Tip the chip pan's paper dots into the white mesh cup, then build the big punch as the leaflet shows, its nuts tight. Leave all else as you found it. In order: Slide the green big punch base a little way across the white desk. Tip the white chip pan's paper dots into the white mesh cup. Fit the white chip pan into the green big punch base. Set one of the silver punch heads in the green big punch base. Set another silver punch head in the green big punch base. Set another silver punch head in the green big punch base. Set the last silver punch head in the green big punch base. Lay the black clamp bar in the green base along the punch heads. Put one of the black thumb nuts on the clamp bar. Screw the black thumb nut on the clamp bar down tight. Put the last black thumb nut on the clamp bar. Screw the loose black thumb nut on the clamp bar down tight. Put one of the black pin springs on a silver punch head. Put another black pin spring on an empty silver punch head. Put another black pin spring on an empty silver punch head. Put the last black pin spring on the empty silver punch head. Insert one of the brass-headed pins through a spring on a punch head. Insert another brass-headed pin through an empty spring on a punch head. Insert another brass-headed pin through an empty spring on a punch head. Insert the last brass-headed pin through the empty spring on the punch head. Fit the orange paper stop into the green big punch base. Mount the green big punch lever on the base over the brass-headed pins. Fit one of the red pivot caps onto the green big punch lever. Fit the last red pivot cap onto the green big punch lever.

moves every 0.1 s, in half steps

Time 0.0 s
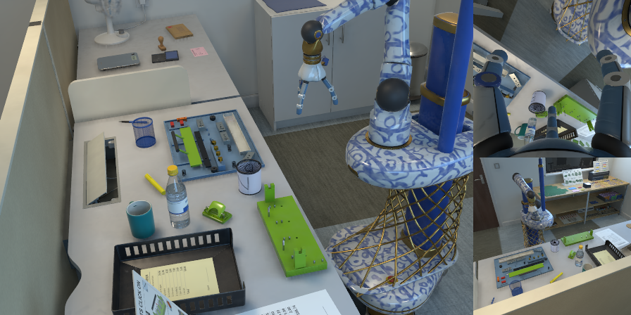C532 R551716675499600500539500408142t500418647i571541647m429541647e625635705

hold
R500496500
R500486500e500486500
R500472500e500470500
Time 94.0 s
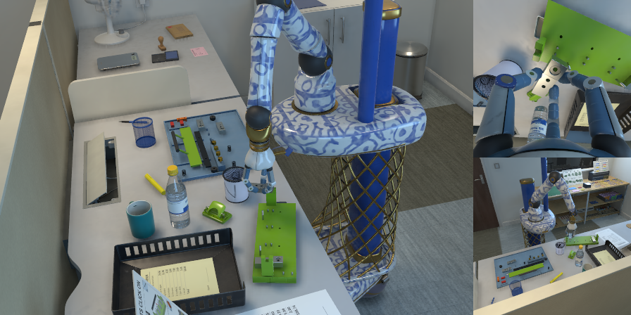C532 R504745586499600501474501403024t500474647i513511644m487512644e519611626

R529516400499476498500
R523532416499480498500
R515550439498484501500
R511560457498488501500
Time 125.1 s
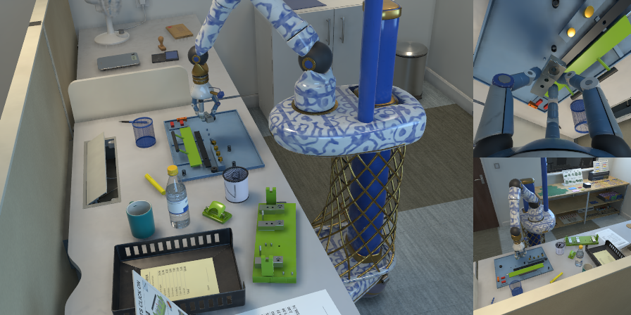C532 R454744707499600501410500457022t500472647i511509645m488509644e501615698

R540498382499478498500
R540498382500478497500
R540498382500478497500
R540500382499478498500t500511496m501494498
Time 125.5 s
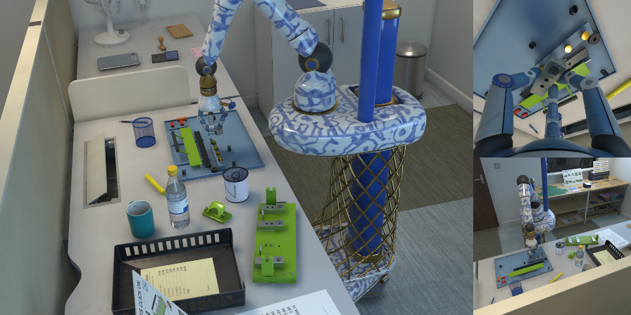C532 R463744681500600502418501443022t500472647i511509644m488509644e501610683

R538498383500478500500
R538498383500476500500
R540498382500476500500
R540500385499478498500i499492498m500494498
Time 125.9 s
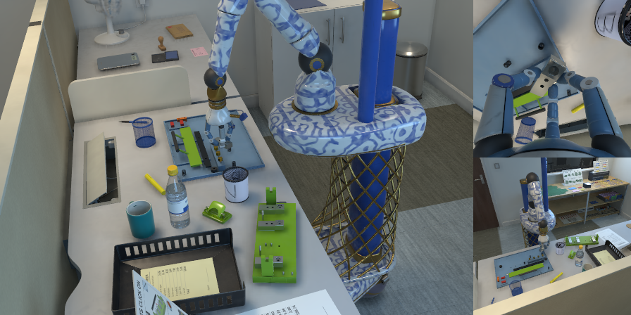C532 R471744656499600502429500430022t500472647i511509644m488509644e503607667

R540498385499478498500
R540498385500478500500
R538498383500478500500
R538498383500478500500
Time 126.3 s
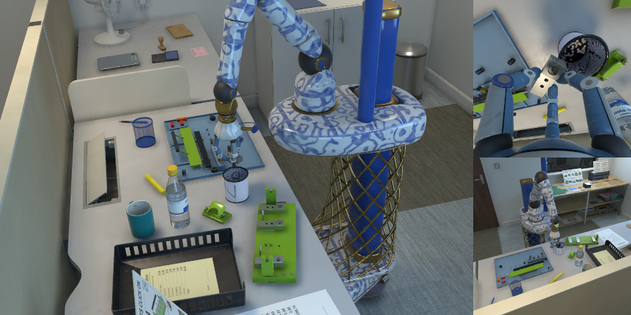C532 R480744631499600502441501419022t500472647i511509644m487509644e506607651

R537498384500478500500
R540500385500478500500
R538500383498476501500
R540498385498476501500
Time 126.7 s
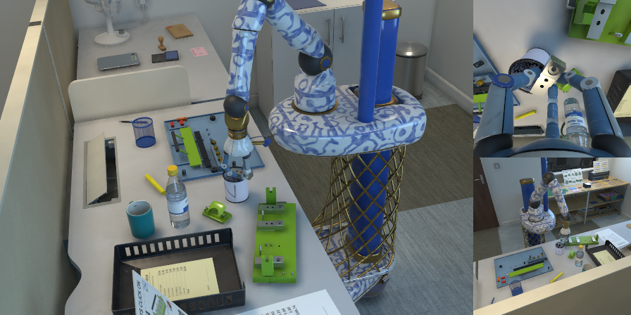C532 R488744606498600502456501410022t500472647i511509644m487509644e510610637

R538498383500478500500
R537498384500478500500t500512496i500492498m499494499e507528448
R538498383498478501500
R540498385498478501500
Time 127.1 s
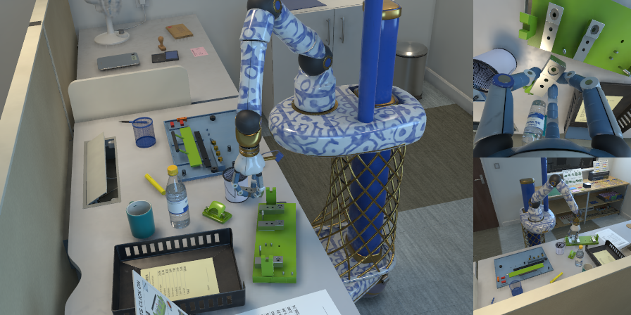C532 R496744581497600503471502404022t500472647i511509644m487509644e512616625

R540500382498478501500
R536504387498478501500
R533516402500480500500
R528532420497484500500
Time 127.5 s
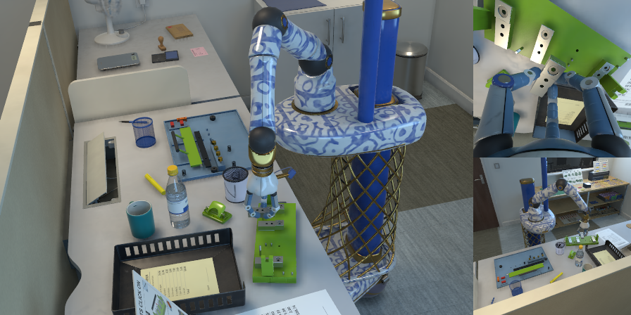C532 R504746557497600503487502401022t500471647i511509644m487509644e515626612

R519550441497488500500
R512560459498492501500
R507550475498496501500
R504532485498498501500
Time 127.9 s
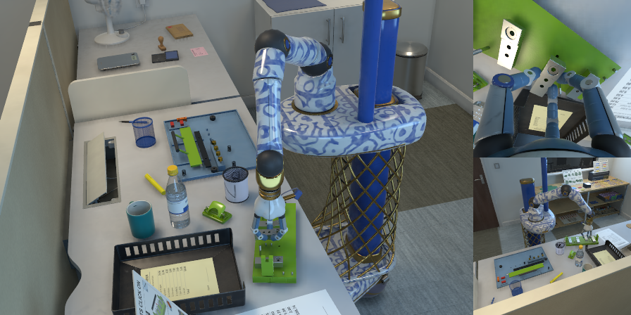C532 R508757547497600502493502400022t500471647i511509644m487509644e516637604

R501516494498498501500
hold
hold
hold
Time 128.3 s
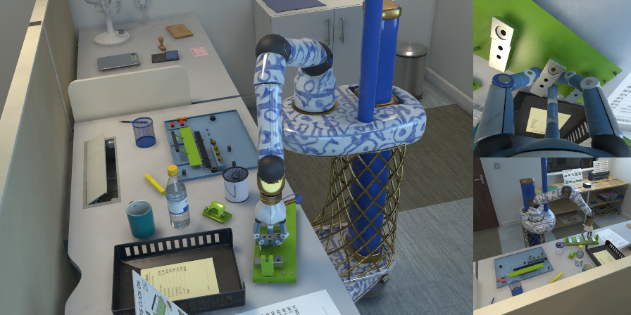C532 R508760546497600502494501400022t500471647i511508644m487508644e516639602

hold
hold
hold
R503500500504502502500
R504502499505504504500
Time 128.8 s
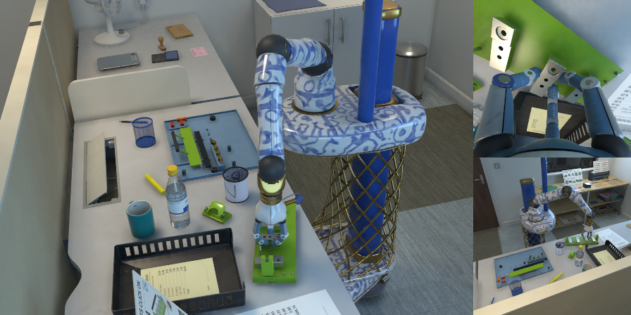C532 R508760546496600503493503400022t500471647i511508644m487508644e516639602

R504506499
R503508500502500503500
R501510502501500502500
R501512502
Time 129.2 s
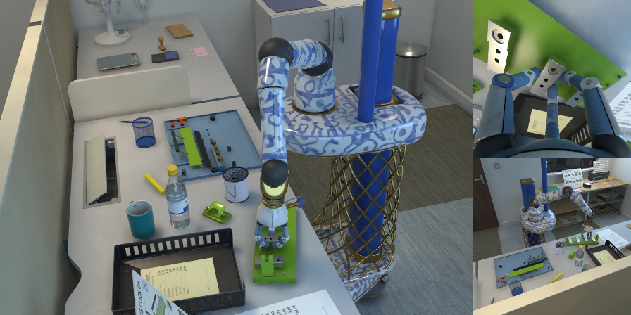C532 R509762546494600504492504400022t500471647i511508644m487508644e518641600

R500514500
R499514498
R500510497
hold
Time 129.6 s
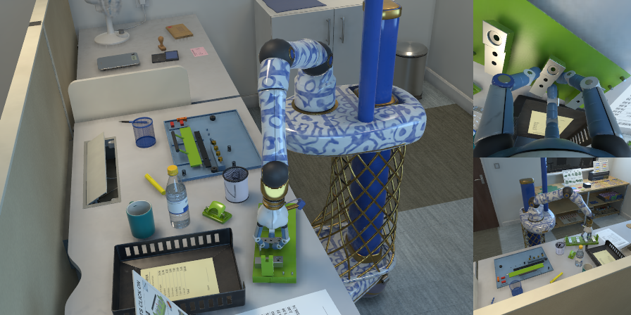C532 R509763546494600503491503400022t500471647i511508644m487507644e518642600

hold
R500498500
R500488500
R499480498
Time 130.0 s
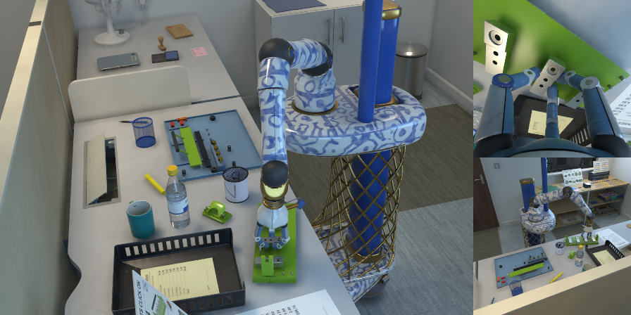C532 R509762546494600504491503400022t500471647i511508644m487508644e518641600

R499476498
R500484500
hold
R501496502502500499500
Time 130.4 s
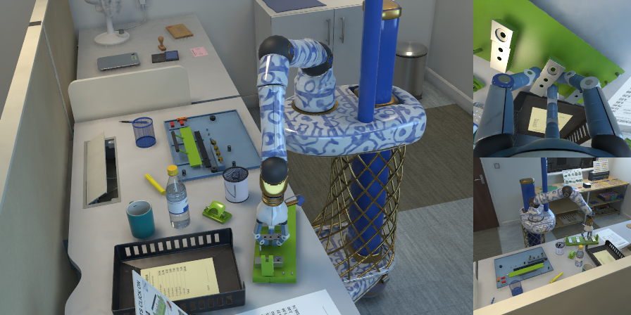C532 R508760546494600504492504400022t500471647i511508644m487508644e518640601

hold
R500498500
hold
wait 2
R500500500503500500500
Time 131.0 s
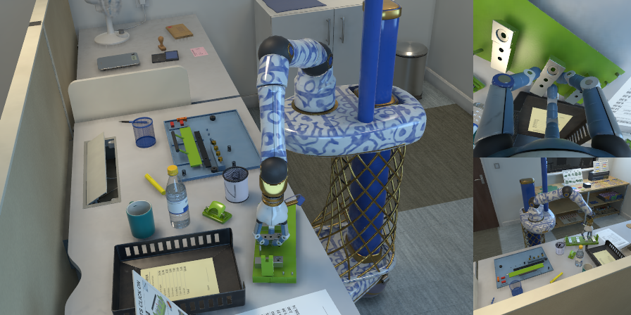C532 R509760546495600505492504400022t500471647i511508644m487508644e518640601

R502502499504498502500
R502506499504498502500
R502508499
R500510500503500500500
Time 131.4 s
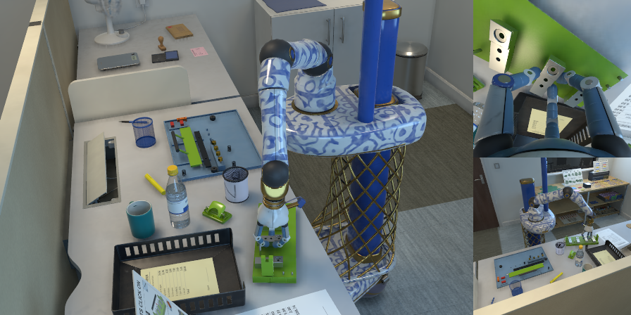C532 R509762546494600507492507401022t500471647i511508644m487508644e519642600

R500512500
R500516500
R499518498500500500500t500513495i501493499m499497500
R499516498
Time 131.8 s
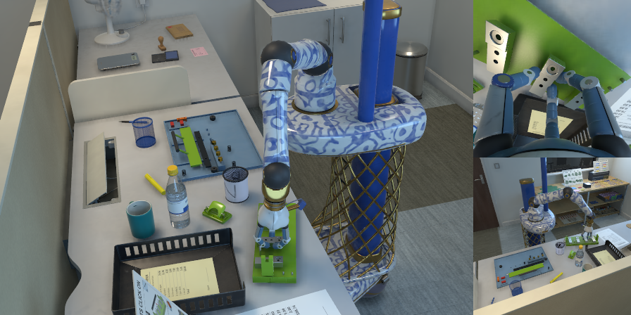C532 R509763546492599506492506401022t500470647i511507644m487507644e519643599

Rt500512496i495496497m504498498
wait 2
R499512498
hold
R499510498
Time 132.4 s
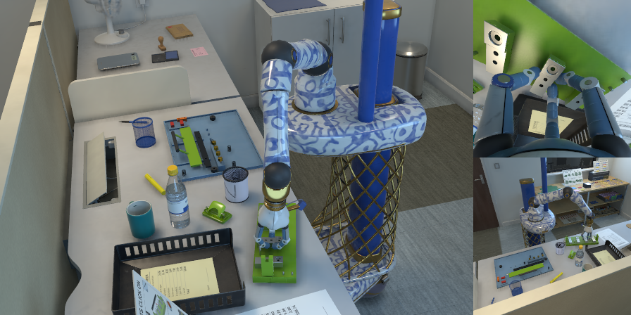C532 R509763546492599506491505401021t500470647i509508644m488507644e520643599

R499502498i498495498
R499492498
R499482498
R500474497m503496497
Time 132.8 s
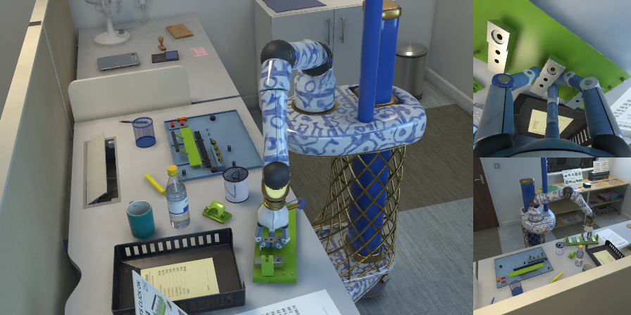C532 R509762546493600507492506401021t500471647i509508644m488508644e519642599

R500482500i496495498m503497498
hold
hold
R500498500
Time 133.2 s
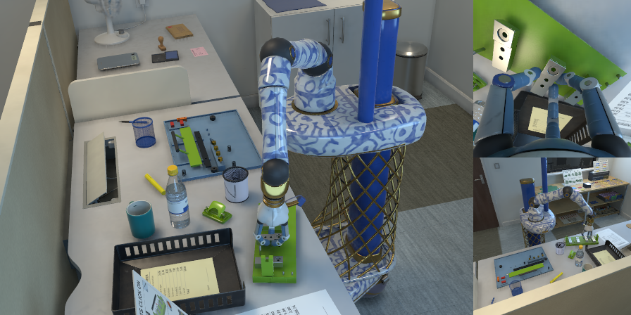C532 R509760546494599508492507401021t500472647i509509644m489509644e519641600

hold
hold
R500500500503500500500
R500502500506502501500
R500506500
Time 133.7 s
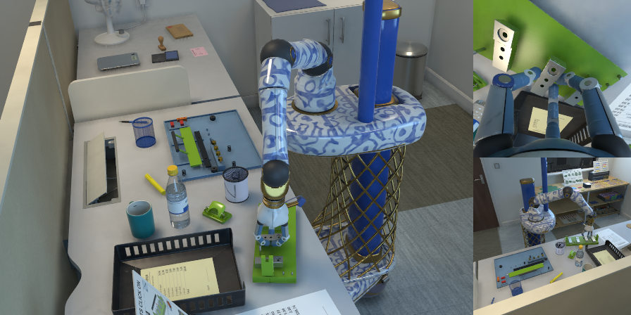C532 R509760546493599510492509401021t500472647i509509644m489509644e519642599

R500508503
R500510503
R500510500
R500512500
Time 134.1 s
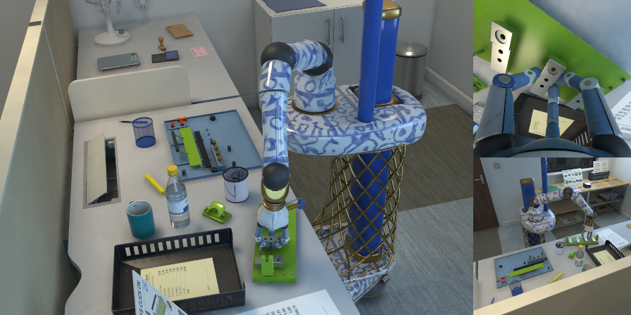C532 R509762546493599510491510401020t500471647i509509644m489508644e519644598

R500514500
R499514498
hold
hold
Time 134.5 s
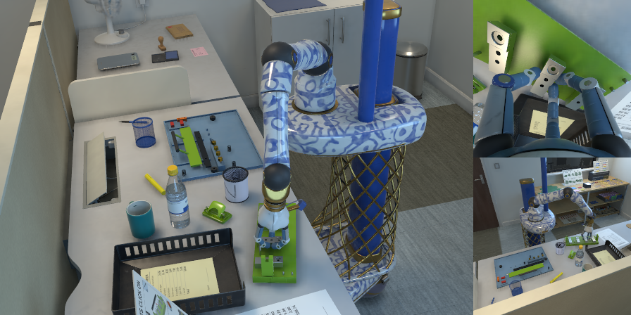C532 R509763546492599509491508401019t500471647i509508644m490508643e520644598

hold
R499504498
R499502498t500509497i498496498m501498499
Rt500503499i499499499m500499499
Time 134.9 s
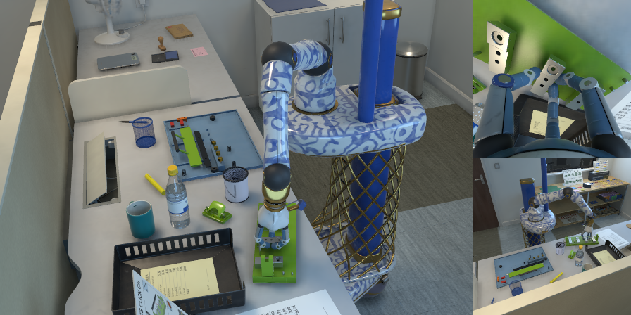C532 R509763546492599509491508401020t500471647i509508644m490508644e520644598

Rt500499500i501500500m499500500
Rt500499500i501501500m498501500
Rt500499499i502501500m497502500
Rt500499499i503501500m496503500
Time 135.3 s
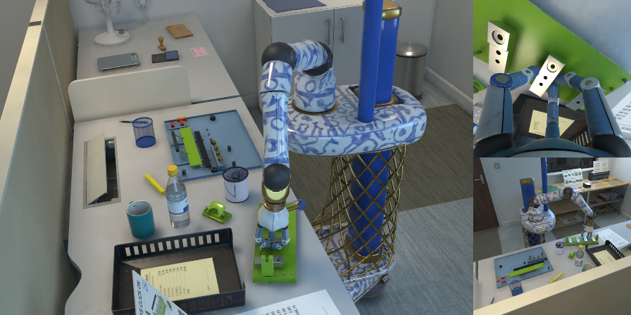C532 R509763546493599509491509401023t500467647i510509644m490507643e520644598

Rt500496499i508504501m490506502
Rt500493499i515507502m481510503
Rt500495500i515506502m477512504
R496502498t500499500i511504502m474514504
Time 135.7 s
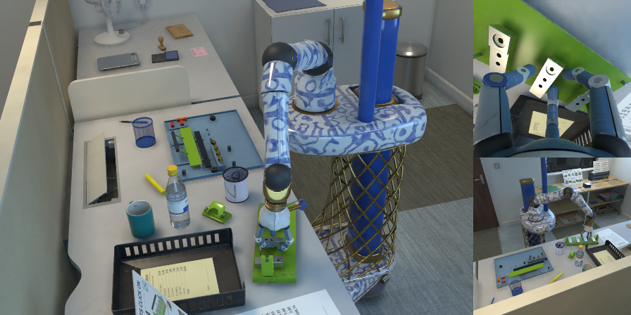C532 R510763546493599510491509401040t500462647i524515646m485509642e520644598

R493500498t500504500i506502501m472515504
R492496496t500505500m472516504
R495490496m479514502
R500472500i501500500m502500501
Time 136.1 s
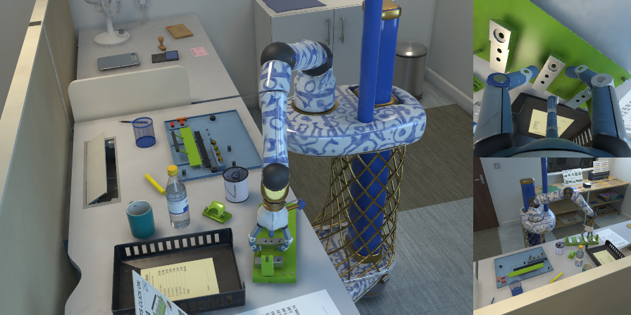C532 R508761546493599510491509401060t500466647i528517647m457524647e519644598

R501462502m512494500
R501474502m513493500
R500490500m508495499
hold
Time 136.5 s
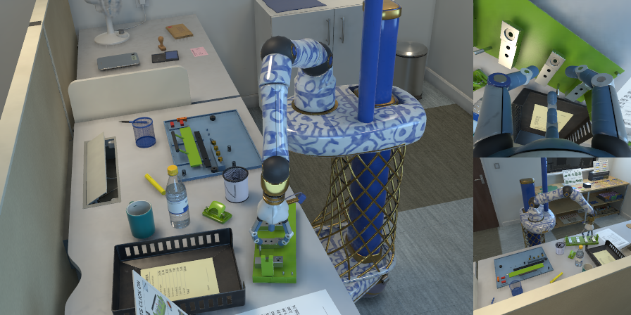C532 R509757546493599510491510401051t500467647i528516647m470517647e520640600

Rm502499500
hold
hold
R495486511500502500500t500504500i497498500m504498500
R492468523500506500500t500504499i496497499m504498499
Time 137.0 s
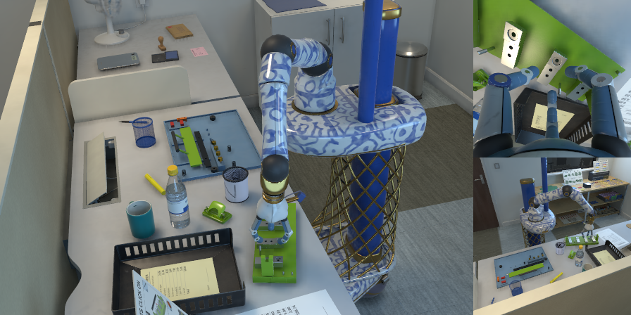C532 R508755547493599510490510401046t500469647i527516647m473516647e519639601

R483452545502510499500t500502500i499499500m502499500
R474448566502516499500t500505500i496498500m504498500
R463462589502520499500
R456480606503524498500t500505500i496498500m504498500
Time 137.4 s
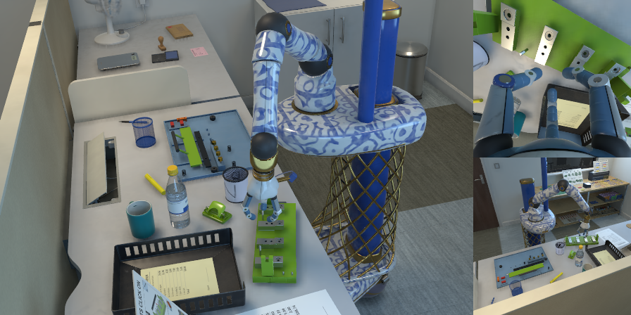C532 R502746563495599511478510403037t500474647i523513646m477514646e517627610

R452492614503528498500t500505500i496498500m504497500
R452498617502528496500t500501500i499500500m501499500
R453500619502528496500t500504498i495497498m505497498
R453500619503528498500t500501500i499499500m502499500
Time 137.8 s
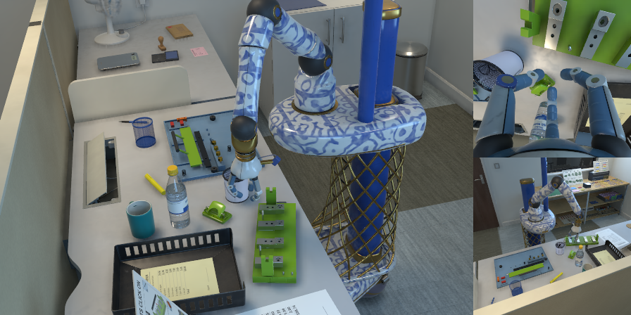C532 R493746585499599512462511408031t500477646i520512646m479512646e511618622

R451498620503528498500t500502499i498498499m503499499
R451498620500528497500t500504499i495497498m505497498
R453500619500528497500t500508497i490494496m510494496
R454500617503528498500
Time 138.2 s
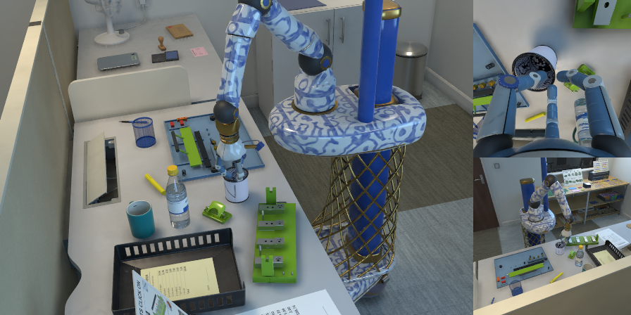C532 R482746613504599512441513420014t500484644i513507643m487507643e506614636

R453500619503528498500t500497502i503502502m497502502
R452500617500528497500t500493503i507504504m492504504
R453500619500528497500
R453498619500528497500
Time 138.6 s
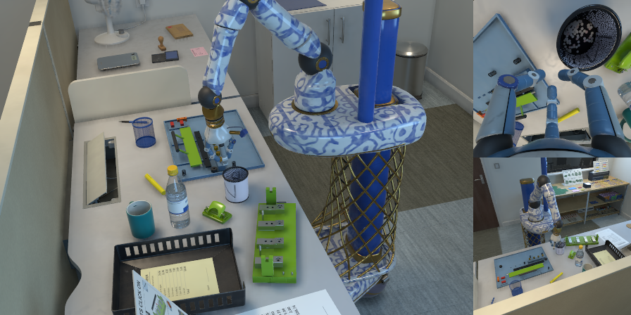C532 R471746639509599511427514434026t500478646i518510646m482510646e500612650

R453498619500528497500
R453500619500528497500i501501500e475508575
R453502616502528499500e479512573
R453500619502528499500e482516570
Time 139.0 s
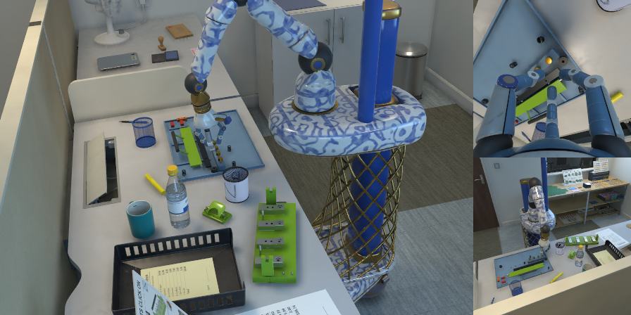C532 R461746664513599509415516450027t500478646i519511646m481510647e495614666

R452500617500528497500e482518567
R452502617500528497500
R456508609500526500500
R462518597500522500500
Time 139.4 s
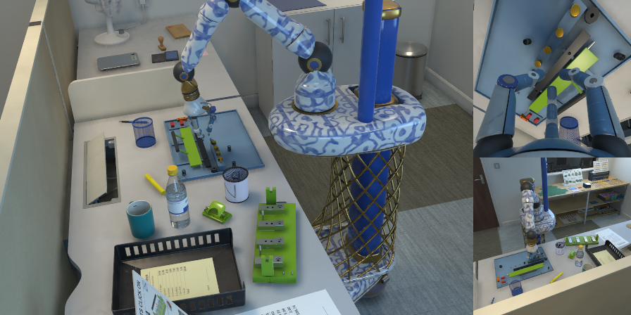C532 R452747688516599505407517468027t500478646i519511646m481510647e491619680

R471538578500518500500
R477552556500514500500
R484548536500508500500
R491532521501504502500
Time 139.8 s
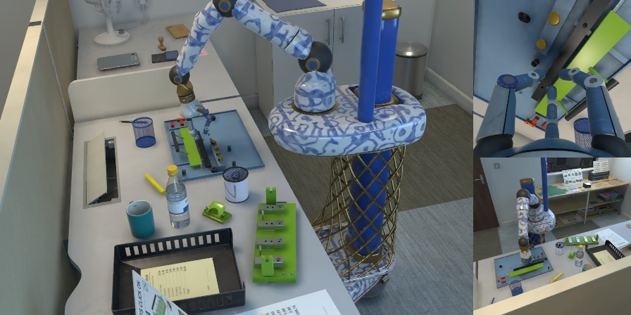C532 R447756699518598503405518476027t500478646i519511646m481510647e485629688

R497516510
hold
hold
hold
R500500500
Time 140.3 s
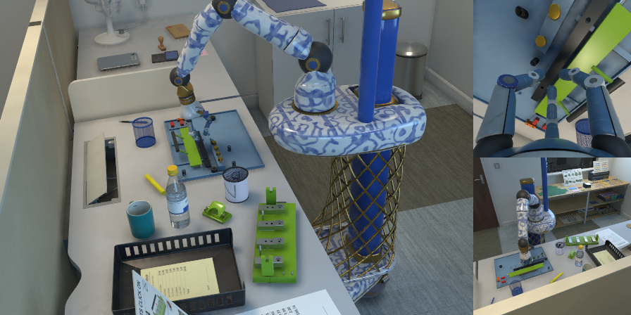C532 R447758700517599504404517477027t500478646i519511646m481510647e484630689

hold
hold
R499514498
R499528498
R499536498
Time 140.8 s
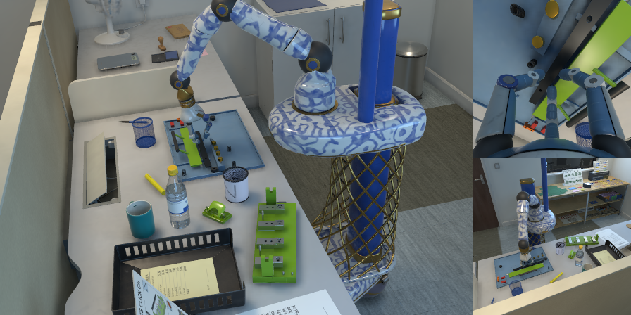C532 R447762700517598504404517477027t500478646i519511646m481510647e483633689

R496534498
R493526498
R490516497
R486508495m500501500
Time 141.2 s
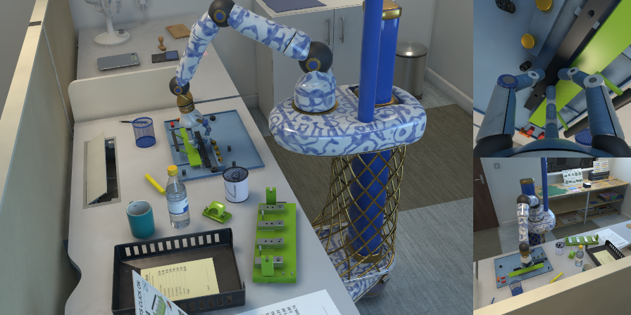C532 R445766699517598504404517477025t500478646i519508646m481508646e480637689

R481504494
R478504494i501504501m500505501
R481504494i501505502
R488504497m499507501
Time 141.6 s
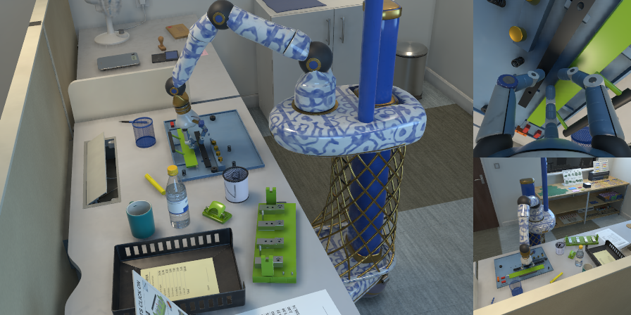C532 R442766698517598504404517477025t500478646i519508645m481507646e479639688

Ri501506502
Rm499508502
Ri501506502
Ri501507502m499508502
Ri502507502
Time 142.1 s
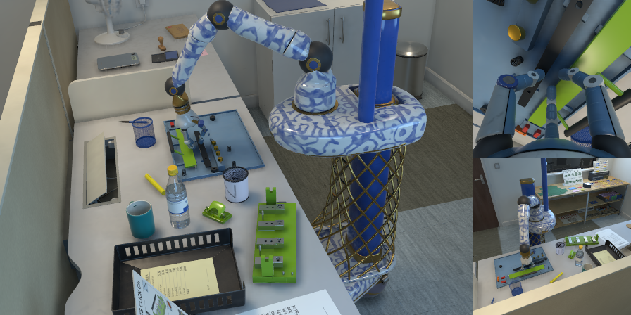C532 R442766698517599504404517477026t500478646i518510646m482510646e479639688

Rm498508502
hold
hold
hold
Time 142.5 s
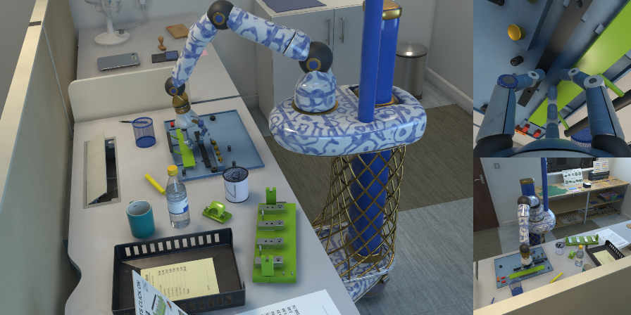C532 R442766698516599504404517477027t500478646i519511647m482511646e479639688

R499498498m497507502
R502492499500500503500t500497500i505507501m494508502
R512486496498500511500t500495500i507505500m491508502
R522484494494500519500t500498500i502498499m494504501
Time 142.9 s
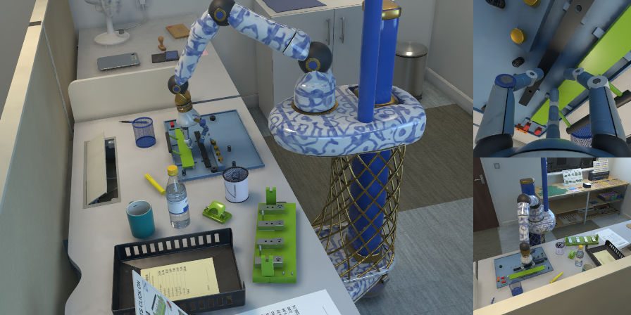C532 R442765698513599504404513477038t500475646i522517648m477518648e481636688

R524486492494498522500t500494500i504498499m495500499
R519488496494498519500m498497498
R512492496m499496499
hold
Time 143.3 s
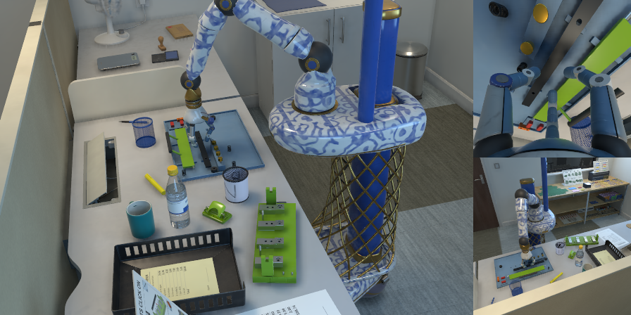C532 R446762697500600500403500476045t500470646i526515647m473516647e486629691

R500502500500500500500
hold
R500500500
hold
hold
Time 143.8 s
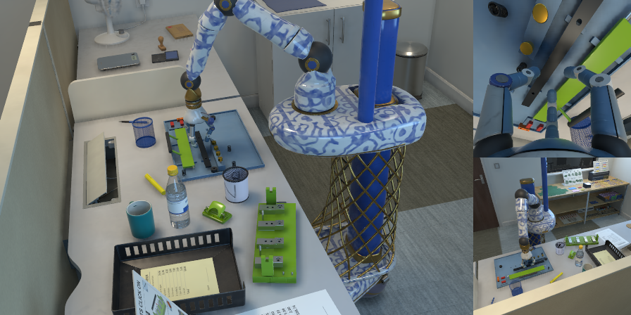C532 R446762697500600500403500476045t500469646i526515647m473515647e486629691

R500512500
R502526499
R502528499
R500522500
